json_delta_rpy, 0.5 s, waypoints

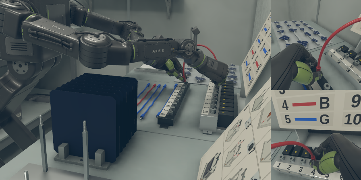R 725 3 91, 13 67 -73, 98 -19 0, 0, tips 15 36 124, 16 57 126, 6 45 62, -10 43 56, -22 41 51. L 596 105 67, 70 -17 -69, -36 -92 -13, 2, tips 15 -33 124, 16 -57 126, 6 -44 74, -10 -40 66, -21 -39 59. Base. Camera 625 -1110 391, -18 94 -31, 98 19 2

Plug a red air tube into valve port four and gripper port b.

{"right": {"position": {"x": -0.3, "y": 0.3, "z": -0.9}, "rotation": {"roll": 0.0, "pitch": 0.1, "yaw": 0.0}, "thumb": {"thumb_x": 2.7, "thumb_y": 16.1, "thumb_z": -6.0}, "index": {"index_x": 3.2, "index_y": -16.8, "index_z": -6.7}, "middle": {"middle_x": 0.0, "middle_y": 0.0, "middle_z": -0.1}, "ring": {"ring_x": -0.2, "ring_y": -0.6, "ring_z": 0.6}, "little": {"little_x": 0.4, "little_y": 0.0, "little_z": 0.0}}, "left": {"position": {"x": 0.1, "y": 0.1, "z": -0.2}, "grip": 0.00, "thumb": {"thumb_x": 2.0, "thumb_y": -17.7, "thumb_z": -6.1}, "index": {"index_x": 2.4, "index_y": 17.0, "index_z": -7.2}, "middle": {"middle_x": 0.0, "middle_y": -0.1, "middle_z": -5.4}, "ring": {"ring_x": 0.1, "ring_y": 0.1, "ring_z": -5.5}, "little": {"little_x": 0.8, "little_y": -0.1, "little_z": -4.2}}, "base": {"forward": -0.1, "left": 0.2, "turn_left": 0.0}}
